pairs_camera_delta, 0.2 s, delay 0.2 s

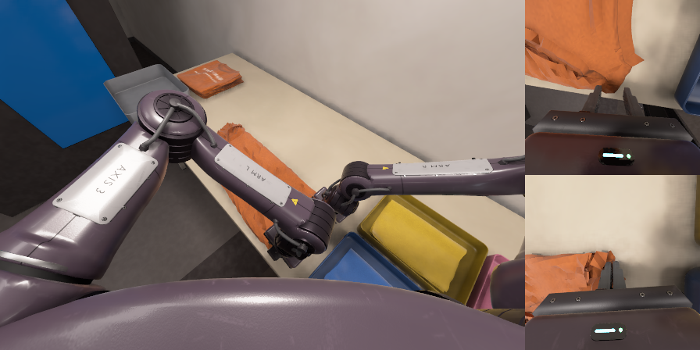R 223 121 690, 8 26 96, 63 73 -25, 2. L 45 224 578, -12 44 89, 63 73 -27, 40. Base. Head 0 55. Camera 651, 0 -57 -82

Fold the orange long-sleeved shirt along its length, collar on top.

R: position x=-2 y=-1 z=+4 rotation rx=+0.6 ry=-0.3 rz=+0.3 grip=-2 | L: position x=+1 y=+14 z=+23 rotation rx=-4.7 ry=+3.2 rz=-2.2 grip=-2 | base forward=+0 left=+0 turn_left=+0.0
